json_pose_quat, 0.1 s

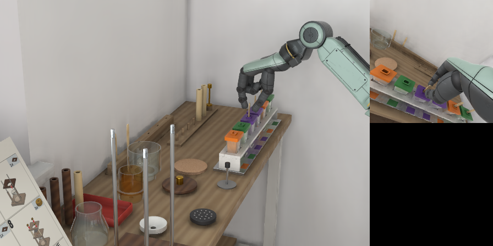R 405 266 131, 9 13 -99, 71 68 16, 2, tips 19 41 148, 21 71 150, 8 53 87, -14 48 79. Base. Camera -1054 955 681, 88 -30 -35, -32 -95 1
{"arm": {"position": [0.405, 0.266, 0.131], "rotation": [0.015, 0.389, 0.918, 0.080], "gripper": 0.002, "thumb": [0.019, 0.041, 0.148], "index": [0.021, 0.071, 0.150], "middle": [0.008, 0.053, 0.087], "ring": [-0.014, 0.048, 0.079]}, "base": [0.000, 0.000, 0.000]}

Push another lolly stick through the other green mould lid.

{"arm": {"position": [0.405, 0.266, 0.135], "middle": [0.008, 0.052, 0.089], "ring": [-0.014, 0.048, 0.080]}}
